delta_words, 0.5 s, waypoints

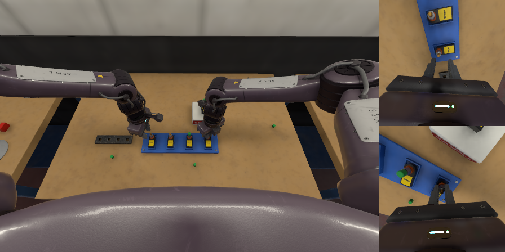R 90 644 325, 0 100 -1, 84 0 55, 13. L -194 608 320, 0 100 0, -25 0 -97, 30. Base. Head 0 60. Camera 703, 0 86 50, 100 0 0

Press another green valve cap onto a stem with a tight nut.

R left 1 away 1 cw 63 close 13 L left 75 down 4 near 36 ccw 52 B500500500 E501500
